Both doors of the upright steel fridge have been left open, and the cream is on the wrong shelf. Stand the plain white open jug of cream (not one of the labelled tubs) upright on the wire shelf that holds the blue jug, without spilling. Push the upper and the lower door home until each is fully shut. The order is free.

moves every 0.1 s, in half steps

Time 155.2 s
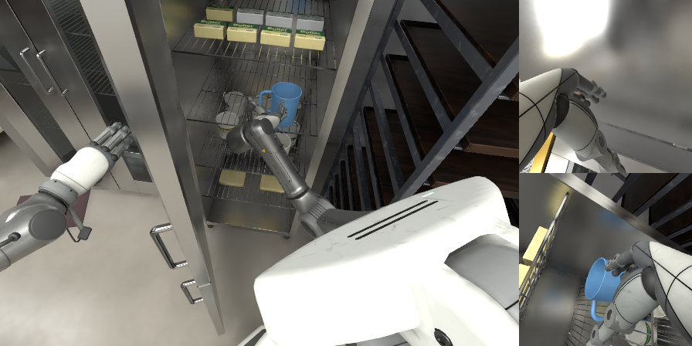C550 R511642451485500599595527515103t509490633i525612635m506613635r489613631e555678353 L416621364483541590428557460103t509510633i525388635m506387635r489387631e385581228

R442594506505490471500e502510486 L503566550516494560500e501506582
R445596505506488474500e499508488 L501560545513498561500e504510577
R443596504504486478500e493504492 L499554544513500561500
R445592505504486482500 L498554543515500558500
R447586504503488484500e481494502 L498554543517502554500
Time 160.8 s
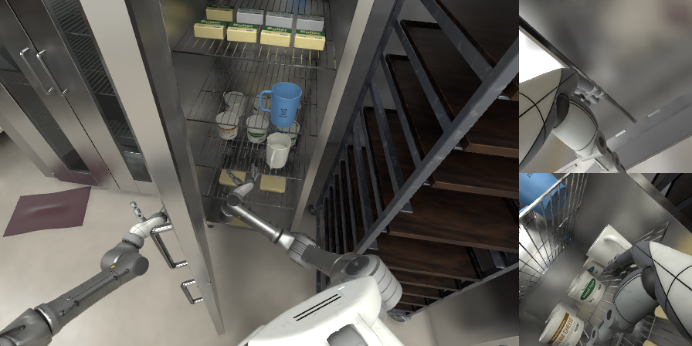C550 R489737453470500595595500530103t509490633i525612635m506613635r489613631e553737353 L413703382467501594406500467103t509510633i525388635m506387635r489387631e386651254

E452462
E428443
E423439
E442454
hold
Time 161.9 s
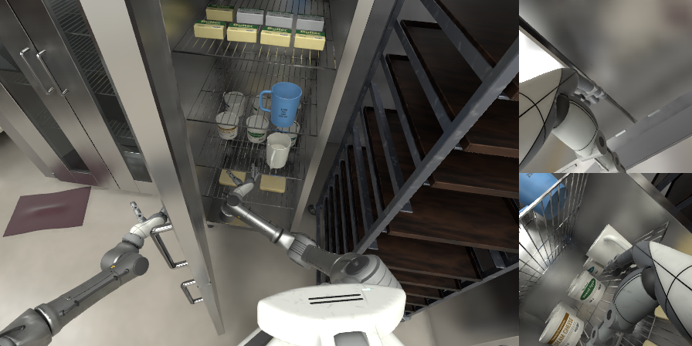C550 R489737453470500595595500530103t509490633i525612635m506613635r489613631e553737353 L413703382467501594406500467103t509510633i525388635m506387635r489387631e386652254

Rt500497499i500504498m500501499
Rt499489495i500513493m500509495r500504498
Rt498480490i500523485m500516490r500511493
Rt498477486i500527479m500523483r500520487
Rt498481486i500515487m500521483r500526480
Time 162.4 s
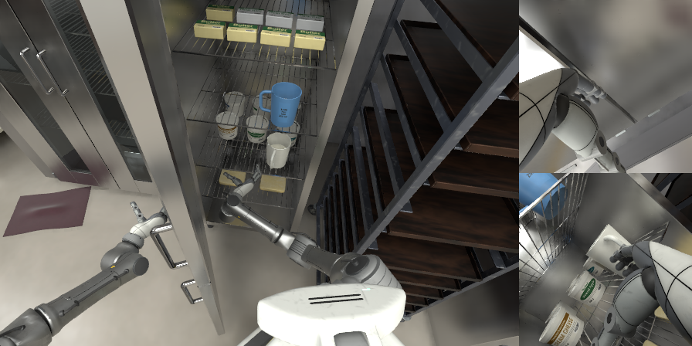C550 R489737453470500595595500530103t507475626i525630625m507625628r489621627e553737353 L413703382467501594406500467103t509510633i525388635m506387635r489387631e386652254

Rt499490491i500508491r500518484
Rm500506494r500509491
Rr500503497
Rt500499499m500501499
R507498517500504500500
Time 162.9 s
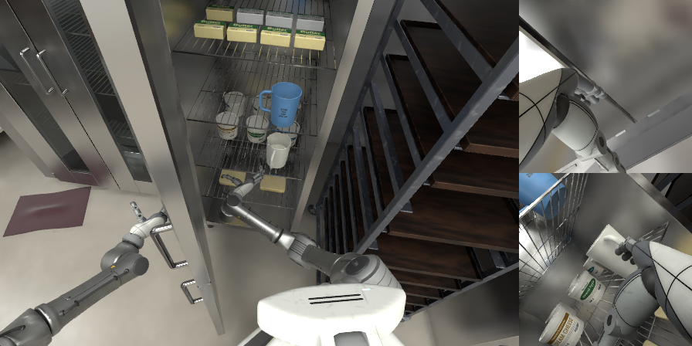C550 R489737453470500595595500530103t506461615i525642612m507642613r489643609e553737353 L413703382467501594406500467103t509510633i525388635m506387635r489387631e386652254

R513498539500508500500
R517498558500510500500
R520500566500510500500
R522498568500512500500
R522496566498512500500
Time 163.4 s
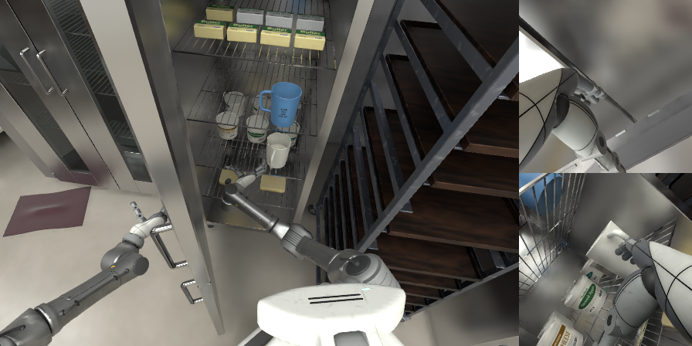C550 R493737466477499597597500523103t506461615i525642612m507643613r489643609e546729360 L413703382467501594406500467103t509510633i525388635m506387635r489387631e386652254

R526496550498512500500
R529498531498512500500
R531498509500510500500
R533496491500508502500
R537498485500508502500e522510500
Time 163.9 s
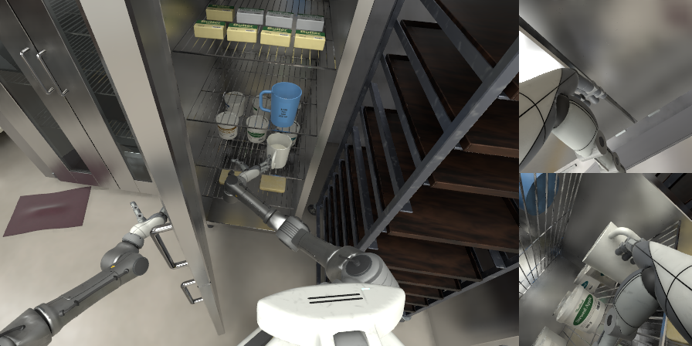C550 R501737475488500599599500512103t506461615i525642612m507642613r489643609e544725364 L413703382467501594406500467103t509510633i525388635m506387635r489387631e386651254

R539498487500508500500
R539498491500508500500m500501499
R539498493500506500500
R538498497500506500500
R538498499500506500500
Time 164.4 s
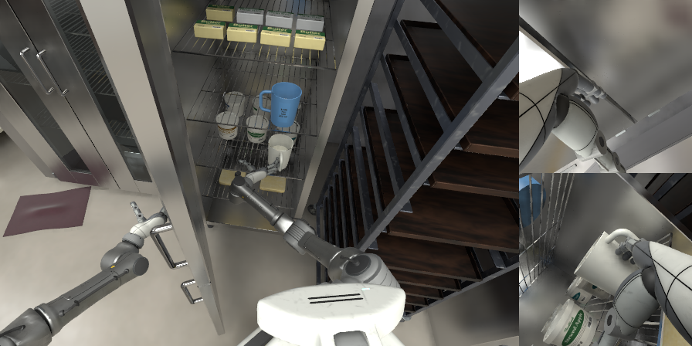C550 R510737474494500600600500506103t506461615i525642612m507643612r489643609e551728363 L413703382467501594406500467103t509510633i525388635m506387635r489387631e386652254

R538498501
R540496503502504500500
R540498507502506500500
R538498507500506500500m499501499
R535498511500506500500
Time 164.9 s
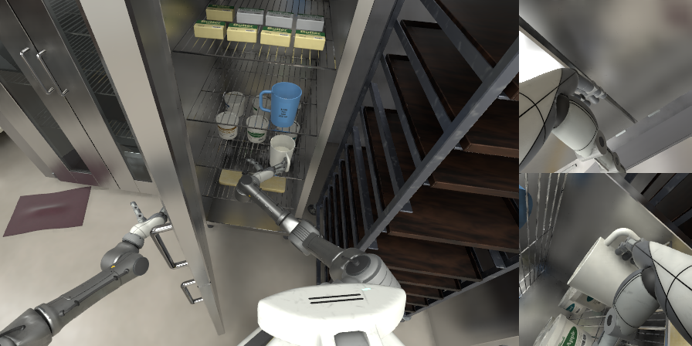C550 R520737475499500600600500501103t506461615i525642612m507643612r489643609e555730363 L413703382467501594406500467103t509510633i525388635m506387635r489387631e386652254

R535496513500506500500
R535496515500504500500
R535498515500504500500e509488515
R533498517500504500500m501500500e506484519
R530498521500504500500i500499501m501499501r500498501e500484518
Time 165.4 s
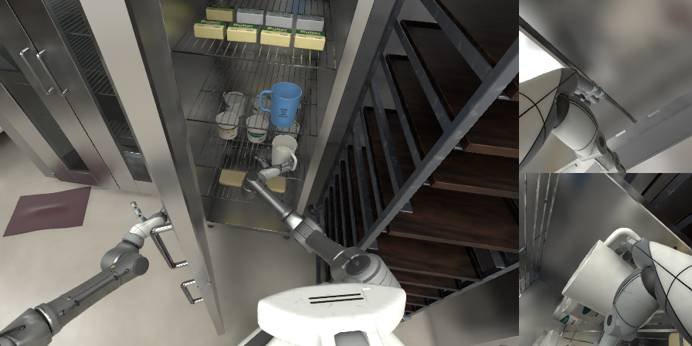C550 R529737479503500600600500497103t506461615i525643612m506643612r489643609e558728366 L413703382467501594406500467103t509510633i525388635m506387635r489387631e386651254

R528498525500504500500t500502501i500495505m501495505r500495505
R526498524t500503502m500495505r500494505
R524498524t500504502i501500500m499500500r500496504
R520498526t500502501i500499500m500500499r500496503
R513498517t499503502i500498501m500500499
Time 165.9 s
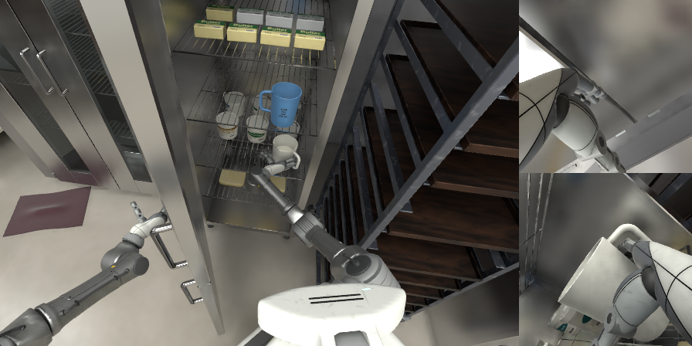C550 R535737486505499600600500495103t506465617i525640614m506640615r489637614e558724370 L413703382467501594406500467103t509510633i525388635m506387635r489387631e386652254

Rt499503502i500495504m500497502r500499500
R502498498t499503502r500499500
Rt499503501i500496503m500498502
Rt500498499i500498502m500499502r500501500
Rm500499502
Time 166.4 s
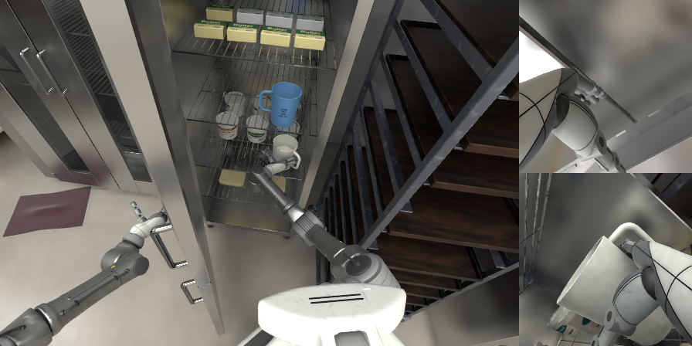C550 R536737487505500600600500495103t506467619i525638616m506638617r489636614e558724370 L413703382467501594406500467103t509510633i525388635m506387635r489387631e386652254

R504496500t500501503i499500500m500501500r500499502
R514496503t500504505m500501499r500495504
R524494506t501508506i500500499r500495504
R530496505r500495504
R526496502t501507503r500494505
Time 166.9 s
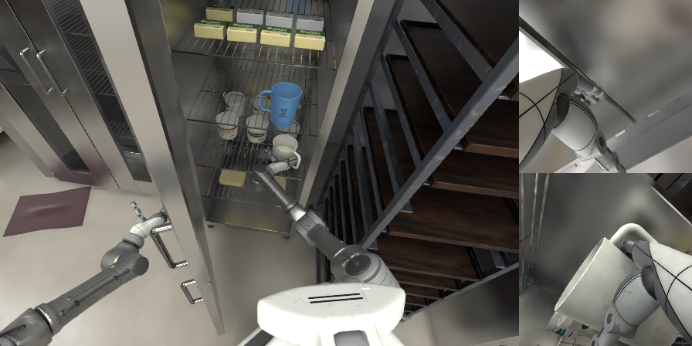C550 R540737489505500600600500495103t507473624i525638616m506638617r489632619e561724371 L413703382467501594406500467103t509510633i525388635m506387635r489387631e386652254

R516496499t501509503i500501500r500491507
Rt501508503r500490507
R502496498t499505504i500497502m500497502r500506495
Rt498509504i500491504m500494502
Rt497520506i499487506m500491503
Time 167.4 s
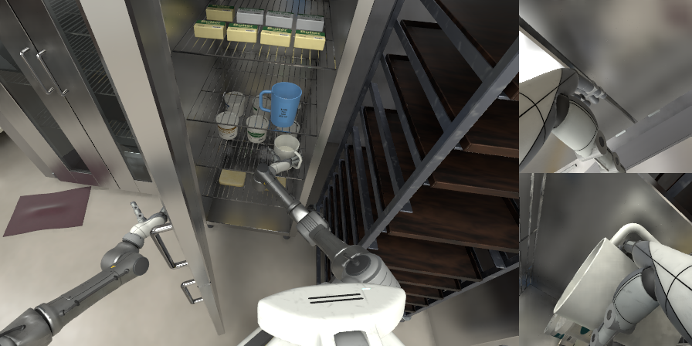C550 R542737489505500600600500495103t508482630i525635618m506635618r489630620e562724370 L413703382467501594406500467103t509510633i525388635m506387635r489387631e386652254

Rt497521506i499489506m500493503r500501499
Rt497517505i500493504r500496502
Rt496511503i500490505m500497502
Rt497516500i500478511m500486509
Rt497518499i499478511m500486509r500498501
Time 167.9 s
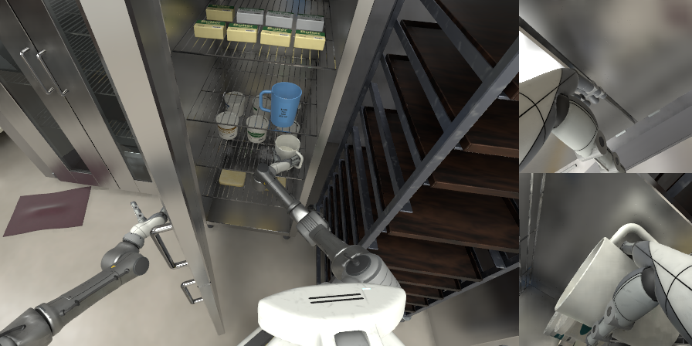C550 R542737489505500600600500495103t510498635i525627623m506627623r489629620e562724370 L413703382467501594406500467103t509510633i525388635m506387635r489387631e386652254

Rt497520499i499478510m500487507
Rt497524500i500483506m500493503
Rt498525501i500485505m500495501r500499501
Rt498525501
Rt498525501
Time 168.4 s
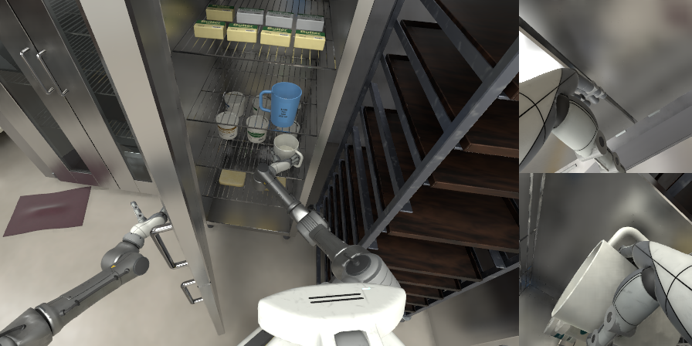C550 R542737489505500600600501495103t510495633i525623627m506621629r489627621e562724371 L413703382467501594406500467103t509510633i525388635m506387635r489387631e386652254

R500492498t497525501m500496501r500499501
R500480498t497525501
R500468496t497525501r500499501
R500460496t497526501i500485505m501496501r500498501
R500464496t497526501e505492508
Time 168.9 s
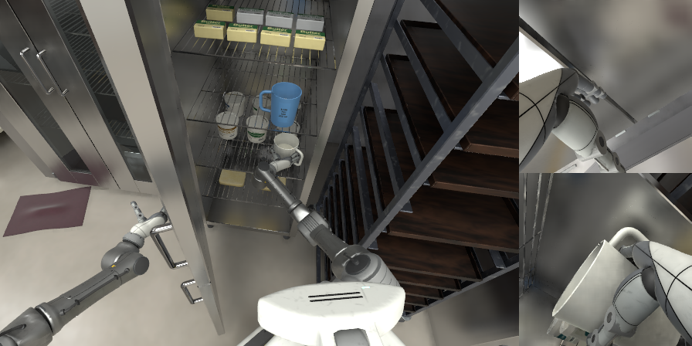C550 R541733489505500600600500495103t510496633i524623627m506622629r489625623e564725370 L413703382467501594406500467103t509510633i525388635m506387635r489387631e386651254

R500476496t497526501e503490508
Rt497526501r500499501
Rt497526501
Rt497526501i501485505
Rt497526501m501496500r500498501
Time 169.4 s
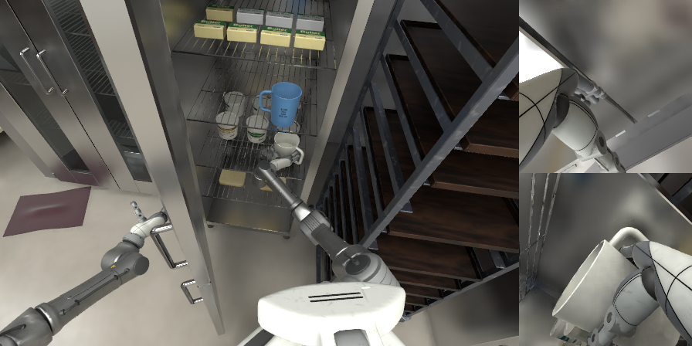C550 R541731489505500600600500495103t510496633i524624627m506622629r489624624e565724371 L413703382467501594406500467103t509510633i525388635m506387635r489387631e386651254

Rt496526501
R501492494t496526501
R501490494t496527501i500486505r500498501
Rt496527501
Rt496527501m501497501r500498501
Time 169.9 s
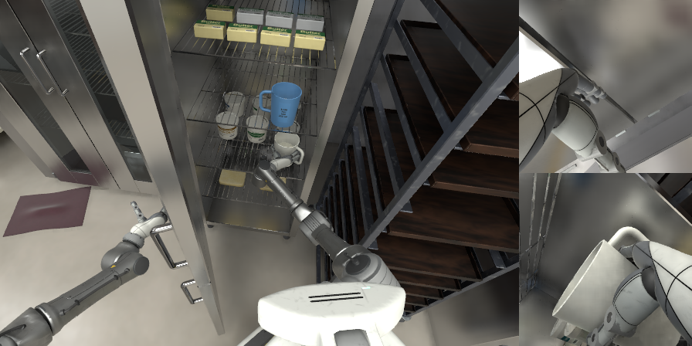C550 R541730489505500600600500495103t510496633i525624627m507622628r489623625e565724371 L413703382467501594406500467103t509510633i525388635m506387635r489387631e386651254

Rt496527501r500497501
Rt496527501
R495494486t496527501i501486505m501497500r500496502
R489492467498498498500t495527501
R479492444500494498500t495527501
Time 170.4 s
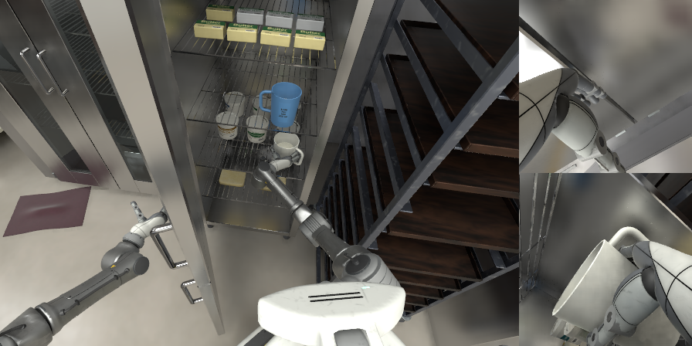C550 R540730486504500600600500496103t510497633i525624627m507623628r489622625e566726369 L413703382467501594406500467103t509510633i525388635m506387635r489387631e386651254

R471488423500492500500t495527500i501487504r500495502
R462488406500492500500t495527500r500494502
R457486398502492500500t495527500e518540451
R455486394502492498500t495527500r500494503e516536453
R455486396502490498500t495527500r500493503e510534453
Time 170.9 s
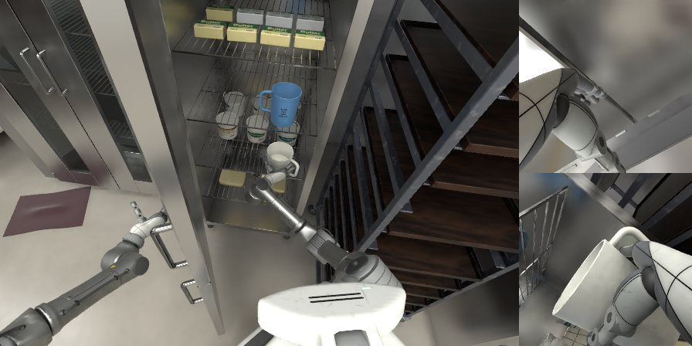C550 R530728463497501600600500503103t510497633i525625627m507623628r489622625e573737357 L413703382467501594406500467103t509510633i525388635m506387635r489387631e386652254

R451480399502488500500t495527500i501488504e504530456
R444468405502486500500t495527500r500491503e499522466
R438450422502484500500t495527500e490512481
R435432444502482500500t495527500e482502498
R433418468502478500500t495527501r501491503e477490516
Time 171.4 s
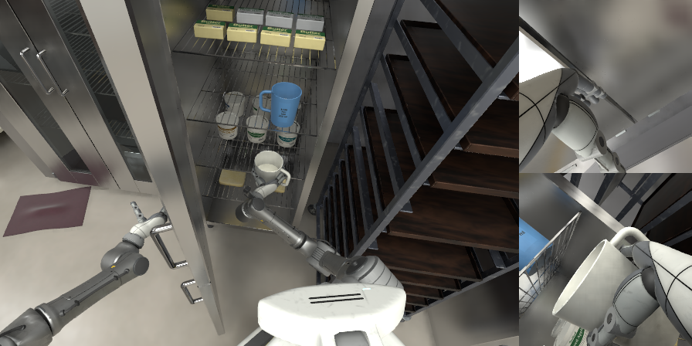C550 R515719441484501599599500516103t510497633i525624627m507623628r489622626e572743349 L413703382467501594406500467103t509510633i525388635m506387635r489387631e386652254

R431410488502476498500t495527501i501489504e473478532
R436404500502478498500t495527501e470470540
R437402507500478500500t495527500r501491503e466466543
R439402507500476500500t495528500i501490504r501490504e466464545
R439402507502476500500t495527500e466462545
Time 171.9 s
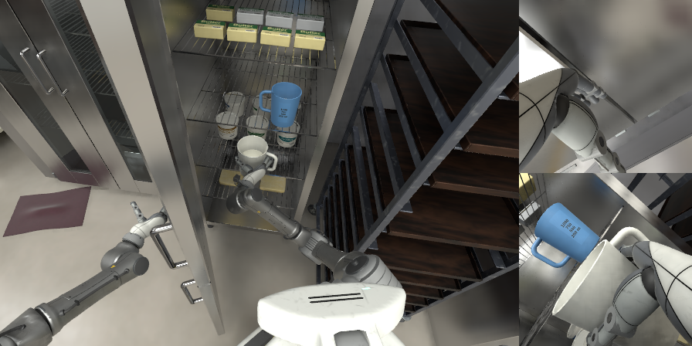C550 R497696441465501593593500535103t510497633i525625627m507623628r489622626e565736358 L413703382467501594406500467103t509510633i525388635m506387635r489387631e386652254

R439400507502478500500t495527500r501489504e464456545
R439398507502478500500t495527501r501487504e460450547
R439398509500476498500t495527501i501490504
R439400511500476498500t495527500
R440402517500476500500t495528500m500497500
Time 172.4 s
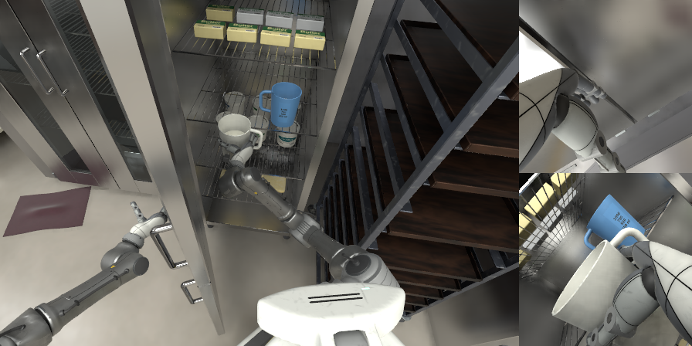C550 R482674443448501586586500552103t510496633i525624627m507622628r489621627e554723370 L413703382467501594406500467103t509510633i525388635m506387635r489387631e386652254

R442406525502478500500t495528500i501491503r501487504
R448418546502480500500t495528500
R456434570500482500500t495528500e480432542
R472456594500488500500t495528500e491434539
R491478606500492500500t495528501
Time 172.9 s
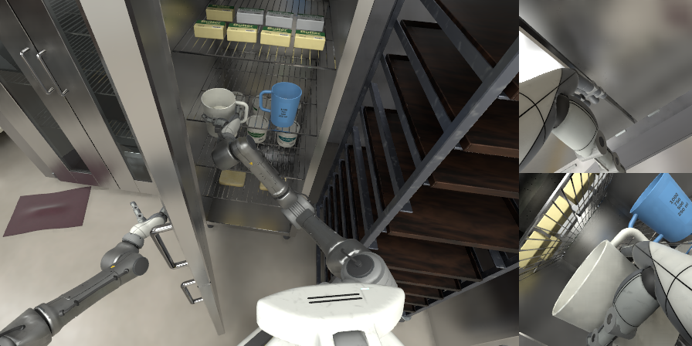C550 R466654458434500575575500566103t510496633i525624627m507622627r489621628e546707380 L413703382466501594406500466103t509510633i525388635m506387635r489387631e386651254

R502496611t495528501
R506504611t495528500
R506506611t495529500
R509506609t495529500r501488504
R509506599t495528501
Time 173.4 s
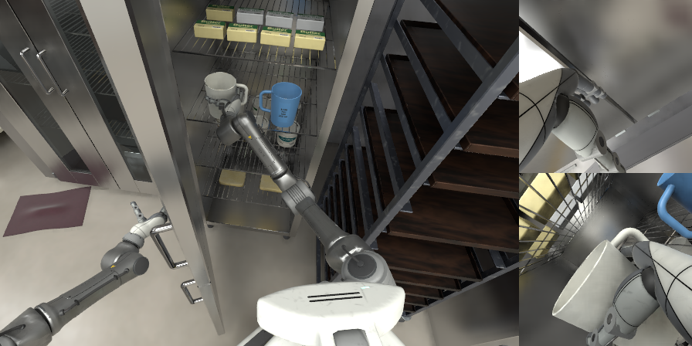C550 R465655485432500574574500568103t510496633i525624627m507622627r489621628e544694386 L413703382466501594406500466103t509510633i525388635m506387635r489387631e386651254

R508504587t495528501
R509510563t495528501r501489503
R507518535t495528500r501490503
R507522515t495528500
R506520505t495528500r501489503
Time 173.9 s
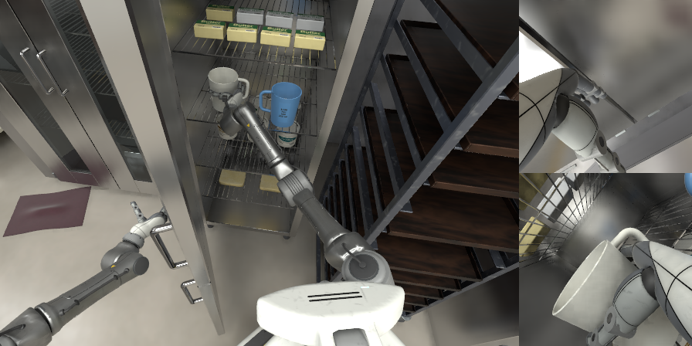C550 R466660503432500574574500568103t510496633i525624627m507623627r489621628e541685388 L413703382467501594406500467103t509510633i525388635m506387635r489387631e386651254

R504514498t495528501
Rt495528501
R502498496t495528501r501488504
R502496496t495526500r501491503
Rt497513501i500496502m500499500r500495502
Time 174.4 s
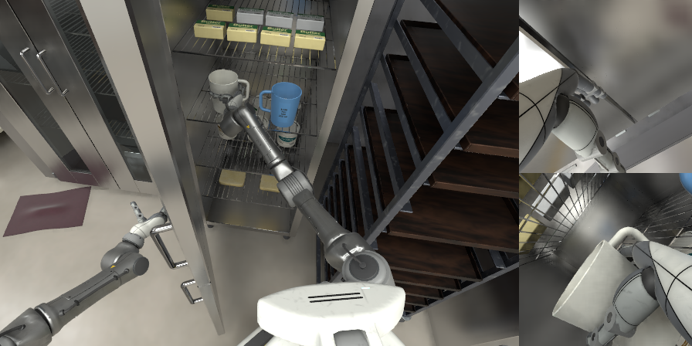C550 R467662503433500574574500567103t510496633i525624627m507623627r489621628e540685387 L413703382467501594406500467103t509510633i525388635m506387635r489387631e386651254

Rt500499500i499500500m500500499r500499500
Ri500500499r500500499
Rt500499499i500501499m500501499r500501499
Ri501501499m500502499
Rt500499499i501502499m500502499r500502499
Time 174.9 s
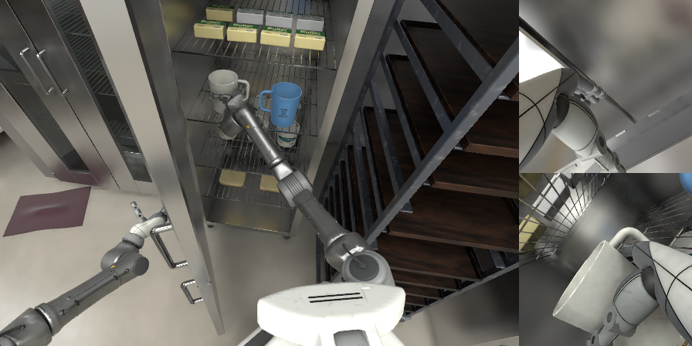C550 R467661503433500574574500567103t509494632i525626625m507624626r489623626e540685387 L413703382467501594406500467103t509510633i525388635m506387635r489387631e386651254

Rt500498499i500503498m500503498r500503498
Rt500498499i500502498m500502499
R502498498500506500500t499494498i500501499m500501500r500502498
R502498498500512500500t498487497m500501501r500503497
R500496498500518500500t498487496i500500501m500500501r500502498
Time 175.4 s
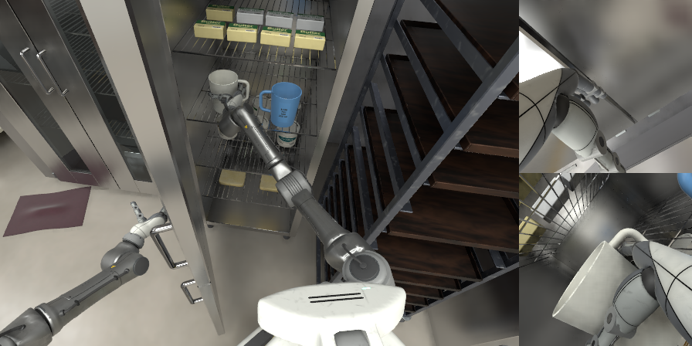C550 R467661503435500576576500565103t509487630i525629623m507627625r489627623e538684387 L413703382467501594406500467103t509510633i525388635m506387635r489387631e386651254

R500494498500524500500t499490497m500500502
R500492496500528500500i500498502
R503494492500528500500m500499501
R506494480502522500500t500499499i500498502m500499500
R507494464500518500500t500499499
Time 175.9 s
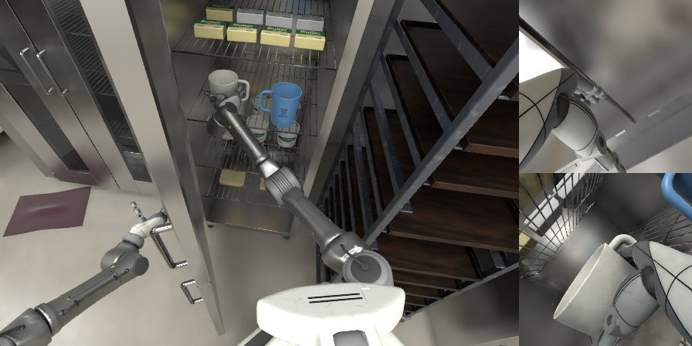C550 R467661503453500588588499547103t507477627i525627626m507626627r489628622e528678384 L413703382467501594406500467103t509510633i525388635m506387635r489387631e386651254

R508498457500512500500r500499500
R504498452e508534495
R502498450
R502498450
R507498448
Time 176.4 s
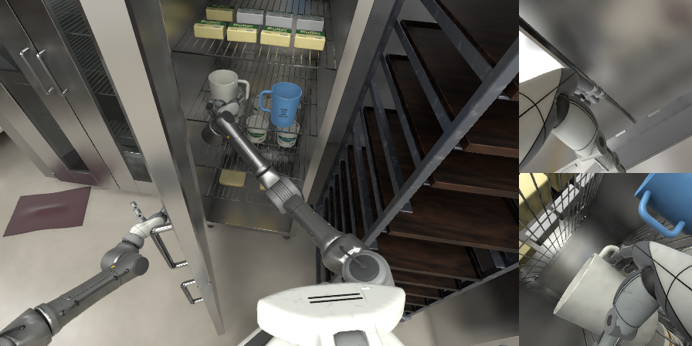C550 R468661491457500590590499543103t507477626i525626626m507626627r489627622e531689382 L413703382467501594406500467103t509510633i525388635m506387635r489387631e386651254

R516498449
R517498461
R512498481
hold
hold
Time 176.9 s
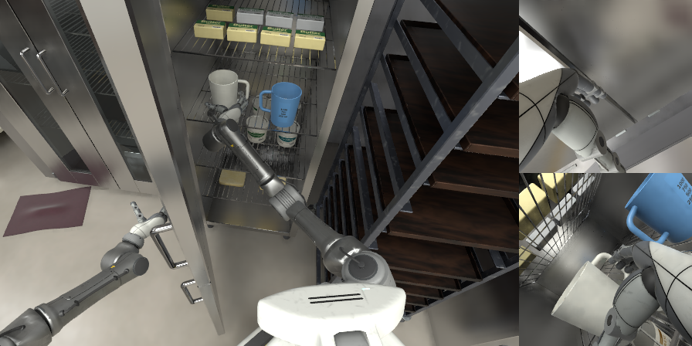C550 R470660483457500590590499543103t507477626i525626626m507626627r489627622e535696380 L413703382467501594406500467103t509510633i525388635m506387635r489387631e386651254

hold
hold
hold
R504500500
hold
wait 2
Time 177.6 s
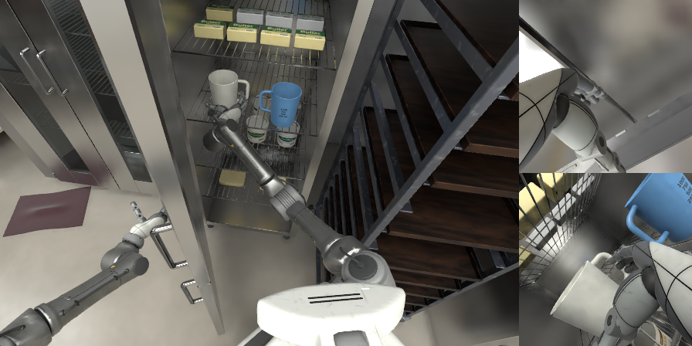C550 R471661484457500590590499543103t507477626i525626626m507626627r489627622e535696381 L413703382467501594406500467103t509510633i525388635m506387635r489387631e386651254

R512496481
R523496462
R536498437498502500500e531544491
R543506417494504501500e533552485
R542522405490506501500e526558476
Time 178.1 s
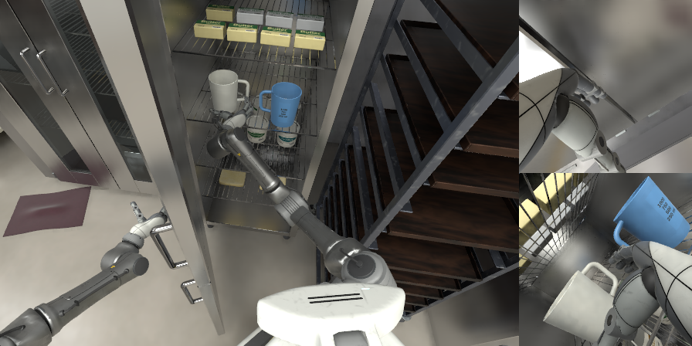C550 R476661474458501591591500542103t507477626i525626626m507626627r489627622e541705379 L413703382467501594406500467103t509510633i525388635m506387635r489387631e386652254

R539540403486508501500e517558467
R536558411486510501500e513558463
R535570421486510505500e516560459
R536578429485508507500
R538582433487506507500
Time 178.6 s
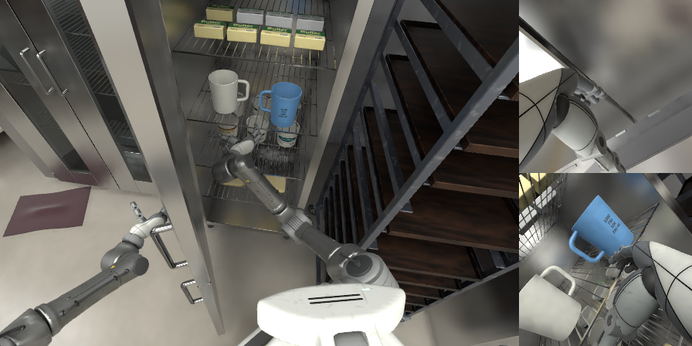C550 R487677450464513593593508535103t507477626i525626626m507626627r489627622e547721369 L413703382467501594406500467103t509510633i525388635m506387635r489387631e386652254

R538586435489506507500e518570433
R539588439489506509500e513574419
R543590444491506509500e525566426
R545592448493506507500e545554444
R545594450493506507500e553548448
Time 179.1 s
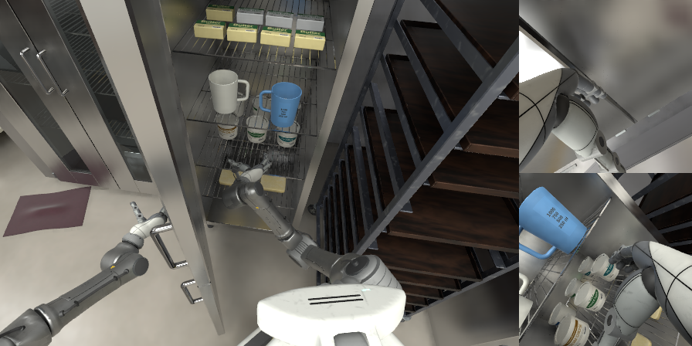C550 R498700435467518593594517530103t507477626i525626626m507626627r489627622e555739352 L413703382467501594406500467103t509510633i525388635m506387635r489387631e386652254

R544594452493506507500e549544440
R544594452494506505500e548542436
R544594452494504501500
R547594450492504499500
R547590450492504497500
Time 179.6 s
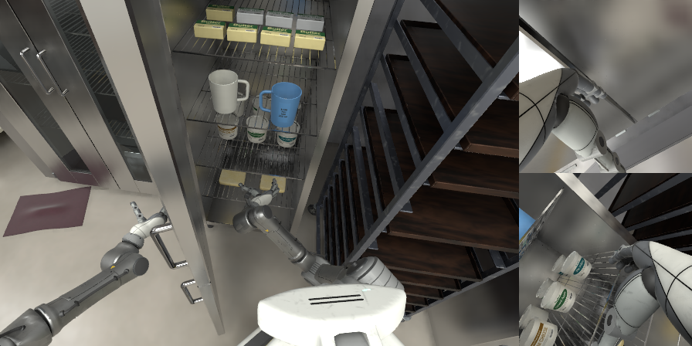C550 R509725423470522593594522525103t507477626i525626626m507626627r489627622e569749335 L413703382467501594406500467103t509510633i525388635m506387635r489387631e386652254

R547588448490506495500e547524440
R547586446491506493500e547518444
R547586444489504491500e547516442
R547586444489504491500e545512442
R547584444489504489500
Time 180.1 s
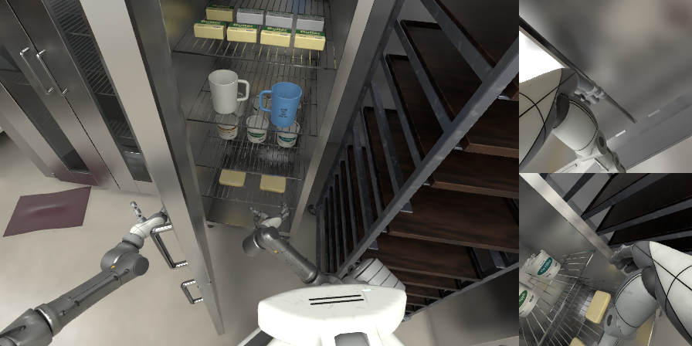C550 R521749409475532592596518520103t507477626i525626626m507626627r489627622e582755319 L413703382467501594406500467103t509510633i525388635m506387635r489387631e386652254

R547584444487504489500
R549584444487506489500
R549584442487506489500
R547584442487508489500e530500452
R547584444489508489500e526498458
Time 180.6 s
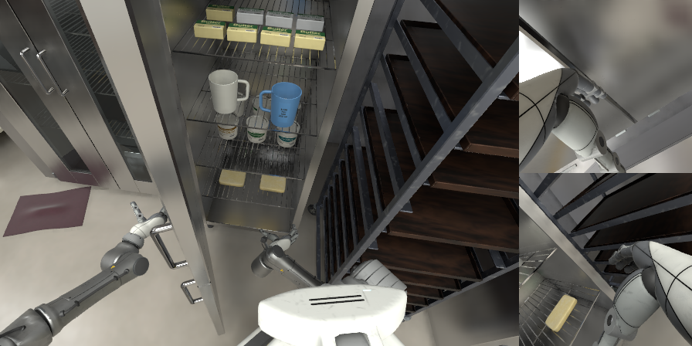C550 R534772394484544588599509514103t507477626i525626626m507626627r489627622e593755304 L413703382467501594406500467103t509510633i525388635m506387635r489387631e386652254

R547584446489508489500e520498458
R547584446489508491500e516498457
R545584444491510491500e512498459
R547586442491510491500e509496461
R547584442491510493500e507496462
